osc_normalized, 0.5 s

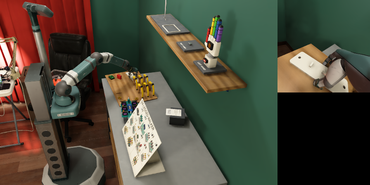R 638 496 25, -9 25 -96, 95 32 0, 36, tips 16 11 124, 15 81 125, 7 43 69. Base. Camera 323 -1482 1258, 15 80 -58, 98 -18 0

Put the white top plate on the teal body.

[0.039, 0.063, 0.001, -0.283, -0.140, 0.417, 0.56, 0.000, 0.000, 0.000, -0.001, -0.007, 0.000, 0.000, 0.000, 0.000, 0.000, 0.000, 0.000]
